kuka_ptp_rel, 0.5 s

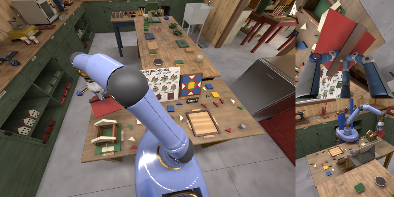R joints -58 31 -18 80 9 70 24, 421 374 264, 1 1 -100, 97 26 1, 13, tips 0 -23 146, 6 8 142, -6 8 142. Torso joints 596. Base. Head -8 55. Camera 11 141 769, 57 -8 -82, -14 -99 0

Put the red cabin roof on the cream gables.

PTP_REL {A1 -0.61, A2 -8.08, A3 11.98, A4 12.12, A5 -7.22, A6 -5.22, A7 -37.86}
GRIP(14.2)
SET_thumb({thumb_x 0.0, thumb_y 0.9, thumb_z -0.8})
SET_index({index_x 1.0, index_y -0.5, index_z 0.2})
SET_middle({middle_x -1.2, middle_y -0.5, middle_z 1.2})
